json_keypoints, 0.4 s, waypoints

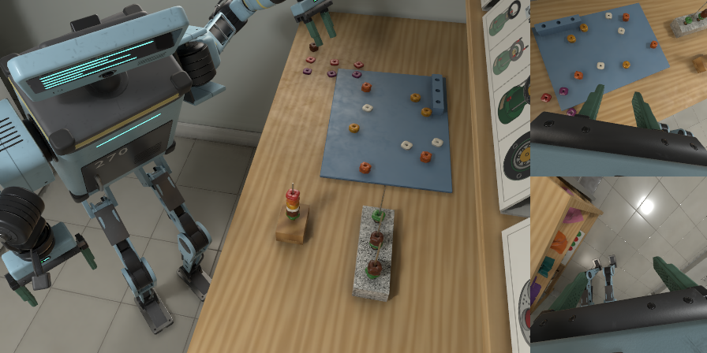R 431 -291 243, 0 0 -100, 0 -100 0, 110. L 185 622 247, 58 6 -82, 10 -99 0, 48. Base. Camera 1048 -246 1055, -53 38 -76, 62 78 -4
{"right": {"points": [431.4, -290.7, 363.0, 431.5, -225.8, 243.0, 431.5, -355.8, 243.0]}, "left": {"points": [115.9, 615.6, 344.9, 188.6, 588.5, 247.2, 181.7, 656.0, 246.9]}, "base": [0.0, 0.0, 0.000]}

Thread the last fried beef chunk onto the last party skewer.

{"right": {"points": [431.3, -290.8, 362.6, 431.4, -225.9, 242.6, 431.4, -355.9, 242.7]}, "left": {"points": [0.2, 709.8, 332.5, 69.6, 677.2, 234.2, 68.2, 745.0, 234.1]}, "base": [-0.1, 0.1, 0.000]}
